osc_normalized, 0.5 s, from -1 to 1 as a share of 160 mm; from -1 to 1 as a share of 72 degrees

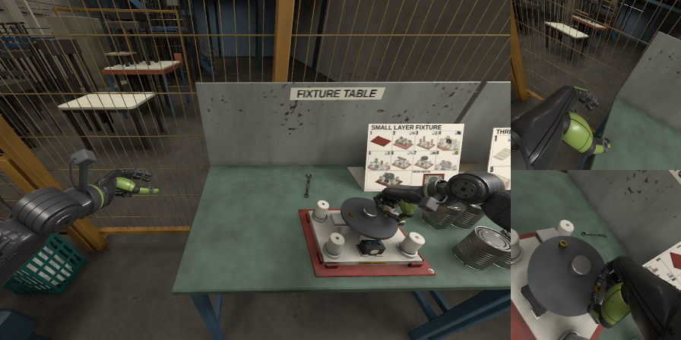R 493 -412 123, 0 -1 -100, 91 41 0, 3, tips 18 34 106, 18 58 108, 6 45 62, -10 43 56, -22 42 51. L 517 304 233, 54 -61 -57, -74 -67 1, 63, tips 15 -8 124, 24 -86 126, 6 -86 125, -10 -40 66, -21 -39 59. Base. Camera 110 0 583, 80 0 -60, 0 -100 0

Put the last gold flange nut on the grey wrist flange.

[0.004, 0.000, -0.001, 0.004, -0.004, -0.675, 1.00, 0.000, 0.000, 0.000, 0.000, 0.000, 0.000, 0.000, 0.000, 0.000, 0.000, 0.000, 0.000, 0.000, 0.000, 0.000, -0.001, 0.002, 0.000, 0.000, 0.000, 0.000, -0.32, 0.000, 0.000, 0.000, 0.000, 0.000, 0.000, 0.000, 0.000, 0.000, 0.000, 0.000, 0.000, 0.000, 0.000, 0.000, 0.000, 0.000, 0.000]
